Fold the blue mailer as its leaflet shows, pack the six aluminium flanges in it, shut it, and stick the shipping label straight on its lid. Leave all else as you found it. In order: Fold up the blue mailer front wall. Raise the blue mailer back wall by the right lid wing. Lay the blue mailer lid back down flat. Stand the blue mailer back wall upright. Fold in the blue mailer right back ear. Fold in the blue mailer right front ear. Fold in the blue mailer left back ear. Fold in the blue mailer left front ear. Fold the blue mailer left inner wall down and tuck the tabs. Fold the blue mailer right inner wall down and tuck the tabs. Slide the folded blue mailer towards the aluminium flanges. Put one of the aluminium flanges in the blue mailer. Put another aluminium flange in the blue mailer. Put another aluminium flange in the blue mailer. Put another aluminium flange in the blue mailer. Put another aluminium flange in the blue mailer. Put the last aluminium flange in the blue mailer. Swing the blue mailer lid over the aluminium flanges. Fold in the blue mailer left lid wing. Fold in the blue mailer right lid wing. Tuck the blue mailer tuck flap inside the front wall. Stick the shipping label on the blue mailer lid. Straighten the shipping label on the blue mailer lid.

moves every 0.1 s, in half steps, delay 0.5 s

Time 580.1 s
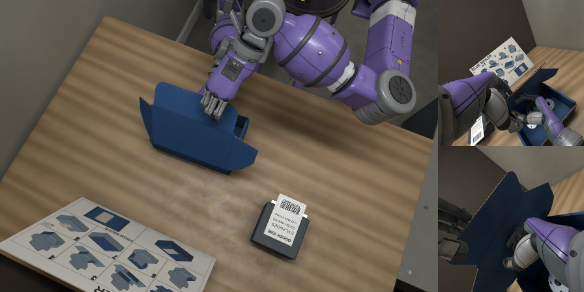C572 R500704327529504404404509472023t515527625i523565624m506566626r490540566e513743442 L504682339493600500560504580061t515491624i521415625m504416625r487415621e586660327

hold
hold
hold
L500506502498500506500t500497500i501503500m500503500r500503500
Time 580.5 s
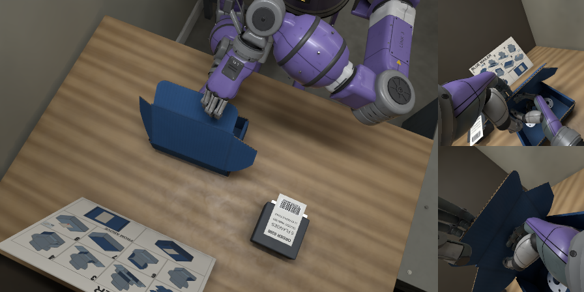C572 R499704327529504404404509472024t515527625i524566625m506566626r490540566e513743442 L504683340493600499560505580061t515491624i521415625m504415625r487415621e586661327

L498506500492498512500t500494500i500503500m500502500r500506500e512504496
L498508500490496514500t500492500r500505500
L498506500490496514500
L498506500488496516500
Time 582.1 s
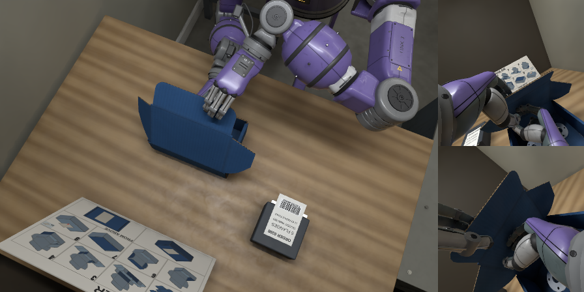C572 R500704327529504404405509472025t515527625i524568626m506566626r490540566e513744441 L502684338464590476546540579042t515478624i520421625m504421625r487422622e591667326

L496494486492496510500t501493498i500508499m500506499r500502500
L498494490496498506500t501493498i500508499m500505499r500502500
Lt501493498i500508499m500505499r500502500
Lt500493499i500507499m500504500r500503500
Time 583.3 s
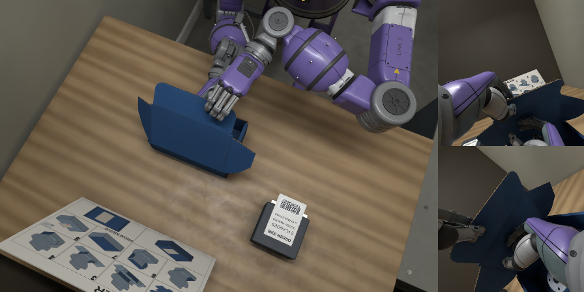C572 R499704327529503404404508472024t515527625i524566625m506566626r490540566e513743442 L500683335450577461532559574003t517455619i521438624m504437624r488429621e592671326

R466508530506490512500t500498500i500503500m500502500 L494494492498500500500t501487494i499512496m500506498r500502500
R462504520512482520500i500501500m500502500 L494492488498500502500t502486494i499513496m500507498
R462502514514478526500t500498500e370454529 L494492486496500502500t502485493i500514495r500502500
R464502510514478528500m500502500 L494494484t502484492i499515494m501507497r500502500
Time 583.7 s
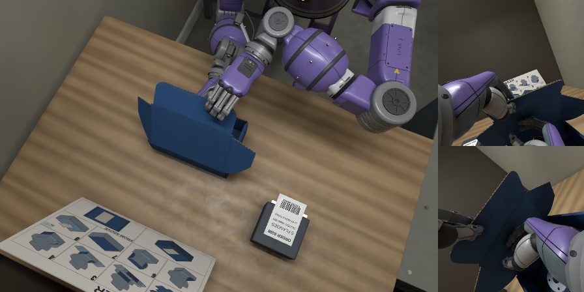C572 R499704327529503404405508472024t515527625i523566625m506566626r490540566e513743442 L500683335450577461532559574000t517454619i521440624m504439624r488431621e592671326

R470502508514478526500 L492494486498500502500i499516494m501507497r500502500
R472500506516478526500t500498500i500501500m500502500 L492494486498500502500r500502500e502492500
R474500506516478528500 L492496486496500502500r500502500
R478500504514478528500t500498500i500502500 L492496486
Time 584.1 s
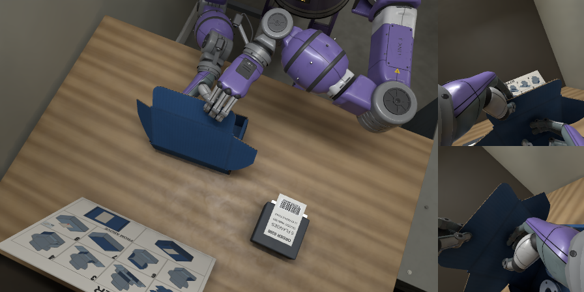C572 R493706333535510407406502465031t515524625i524571626m506570626r490540566e495739450 L499682333449576460532560573000t517453620i521441624m504441624r488434621e592670326

R482502504514476526500 L494496486
R484500504516476526500t500498500i500502500m500501500 L494496484498500500500t501484492i500517493m500507497r500502500
R484500504516478528500t500499500 L494498484
R484500502514478528500t500498500m500502500 L494498486498500502500
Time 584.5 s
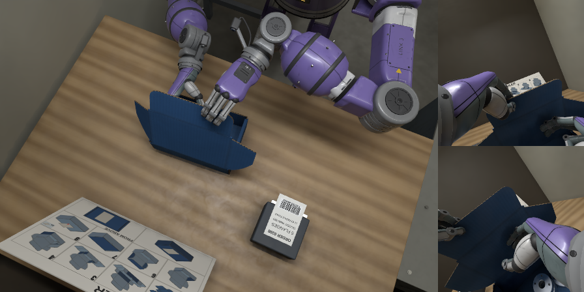C572 R487707335546528415414489450034t515522625i524571626m506572626r490540566e470726455 L498681329449575458531562572000t517453620i520441625m504442624r488436621e593669326

R484500502516476528500i500501500 L494498486498500502500m500507497r500502500
R484502502516478526500i500502500m500502500 L492498484
R486502504514478526500t500498500m500502500 L492498484498500500500
R488504506514478526500 L492498484r500502500e502494498
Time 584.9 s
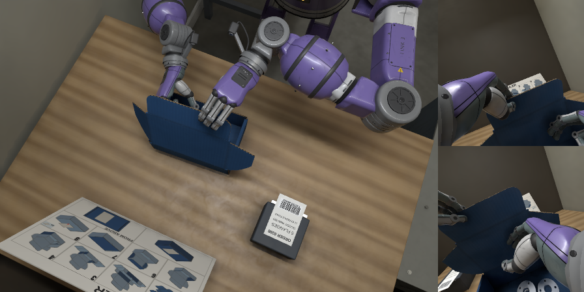C572 R483708336552546428427479435038t515520625i524573626m506573626r490540566e453708457 L496680326448574457531563571000t517452619i521441625m504442624r488437621e594669325

R488504506516478526500t500497500i500502500m500502500 L492500484498500502500
R488504508516476528500t500498500 L494500484496500502500
R490506508514476528500t500497500i500503500m500502500 L494502482i498518492r500502500
R492508508514478528500t500499500 L492502480496500502500
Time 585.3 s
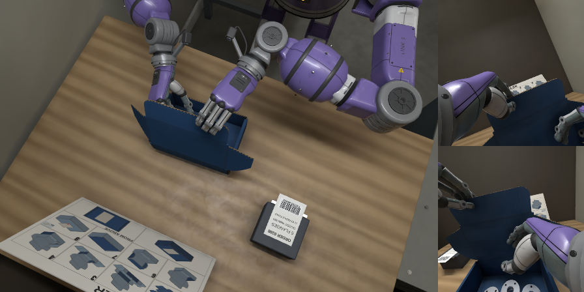C572 R480709337551564442444474421041t515519625i524575626m506575626r490540566e444691455 L495679323448573456530564570000t518452619i522441625m504442624r488440621e594669325

R494506506516478528500t500497500i500503500m500503500 L492504480496500502500
R496506508516476526500t500498500 L492506482496500502500r500502499
R496506508516476526500t500497500i500503500m500503500 L492508484494500502500
R496508508516478528500 L494510488
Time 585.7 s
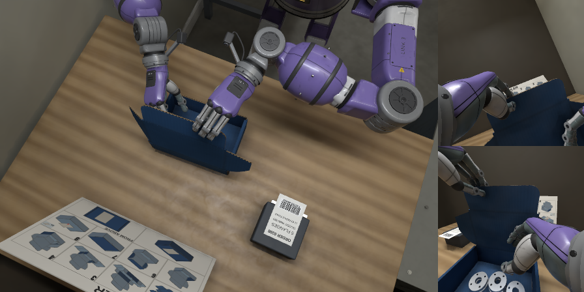C572 R476710339544580460466473410046t515516625i524577626m506577626r490540566e441682452 L494678319447571454529566569000t518452619i522440625m504443625r488442621e594669325

R498508506514478528500t500497500i500502500m500503500 L496510492496502502500e502502500
R500506506514478526500 L496510494494500502500
R502506506514476526500t501497500i500503500m500503500 L496512494494500502500
R504506506514476524500e500496470 L494514494494500502500
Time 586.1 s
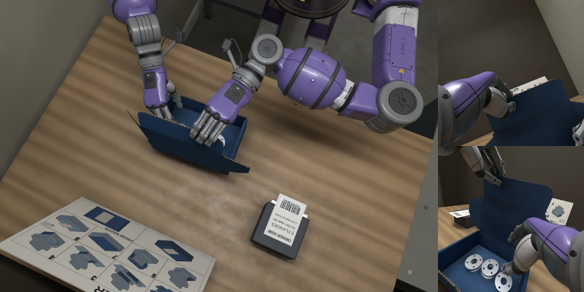C572 R475712341534591474484478404051t515514625i524580626m506580626r490540566e440681449 L492678316447570452529568568000t518452619i522440625m504442625r488443621e595670325

R504506508508470518500t500495500i500505500m500504500 L494516494494500502500
R502506508502466510500t500497500i500502500m500502500 L496516496494500502500t500486494i498520492m501508497
R502508508500464506500t500494500i500505500m500506500 L496518496496500502500
R502506508500462504500t500497500m500503500 L496520496496502502500
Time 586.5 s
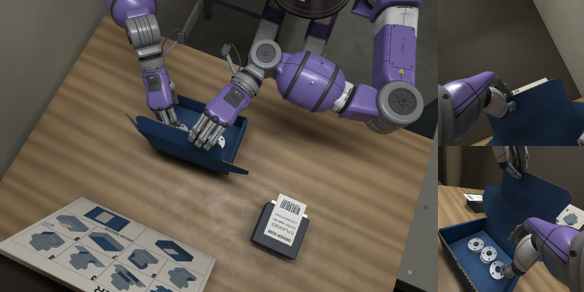C572 R474714344518598488504487401057t514511625i524582626m507583626r490540566e440683443 L491679314445567450528571565000t518452619i521440625m504442625r487443620e595670325

R502506508502462504500t500494500i500507500m500506500 L496522496496500502500
R504506508502464504500t500497500i500503500m500503500 L498520496496500502500
R504504508500466504500t500494500i500505500m500506500 L498520496496500500500i501521491m500510495
R504504508500472504500 L498522498498500500500
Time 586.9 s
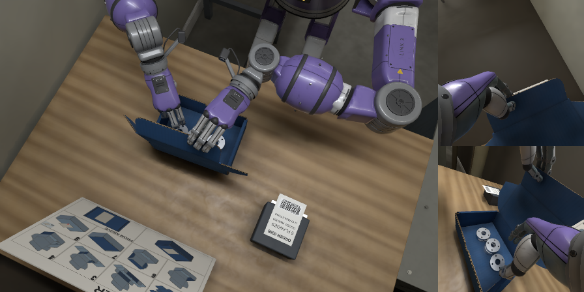C572 R474715346505600497530495405065t515507625i524587626m507587626r490540566e440682439 L491680313444563446526575561000t517451619i520439625m504442625r487442621e595671325

R504504506500480502500t500496500i500504500m500504500 L498522498498500500500
R504502502502486502500
R502502500502492500500
hold
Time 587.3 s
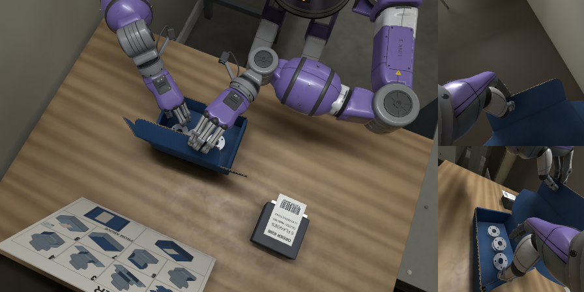C572 R475716348503600498552497415076t515502625i524593626m507592626r490540566e440683438 L491680312443560444525578558000t517450619i518439625m504441625r487442621e595673326

R498502498500500500500
R498500498
hold
Lt500488494r501502500
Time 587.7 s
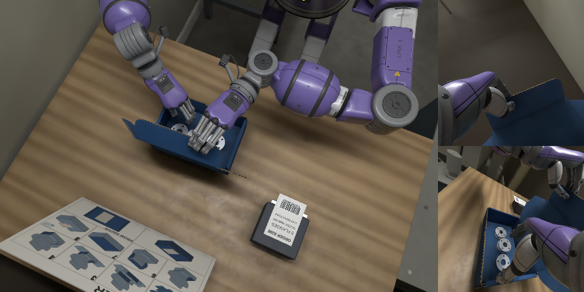C572 R476717349501600498566498425085t515497625i524597626m507597626r490540566e441683436 L490681312442558443524580556000t516450619i518439625m504441625r487442621e595674326

L500518498502498500500
L500520500500498500500
L500522502498500500500
L500524502496500502500
L502526502494500502500
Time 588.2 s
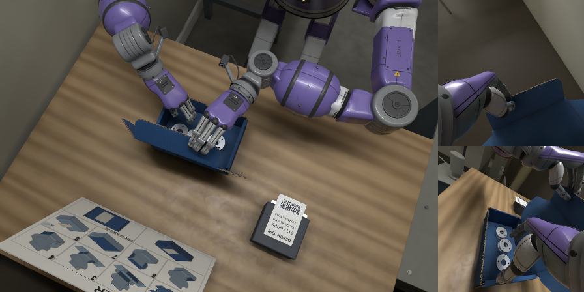C572 R476717349501600499567498425085t515497625i524597626m507597626r490540566e441684436 L490681312442558443524580555000t516450619i518439625m504441625r487442621e595674326

L502528502494500502500
L502524502494500502500
L502522500492498504500
L502522500492498504500e498510502
